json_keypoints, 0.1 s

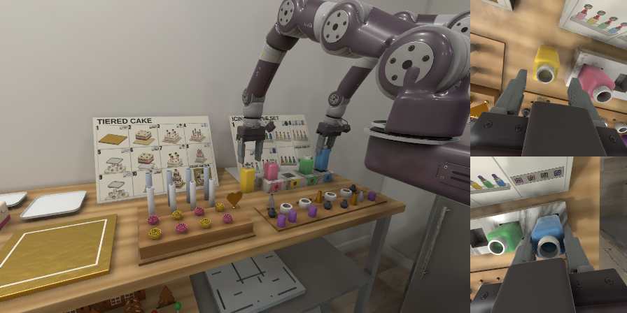R 540 -125 136, 17 0 -98, 2 -100 0, 43. L 534 241 131, 0 1 -100, 11 -99 0, 64. Base. Camera -160 608 376, 87 -39 -29, -40 -92 3
{"right": {"points": [518.7, -124.9, 254.3, 538.9, -93.2, 136.0, 540.1, -156.6, 136.2]}, "left": {"points": [534.0, 240.1, 251.3, 538.7, 198.9, 131.1, 529.5, 282.5, 131.5]}, "base": [0.0, 0.0, 0.000]}

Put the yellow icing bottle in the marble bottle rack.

{"right": {"points": [518.7, -125.1, 254.9, 539.1, -98.2, 136.7, 540.1, -151.7, 136.8]}, "left": {"points": [534.1, 240.7, 247.3, 538.8, 199.5, 127.1, 529.6, 283.1, 127.5]}, "base": [0.0, -0.1, 0.000]}
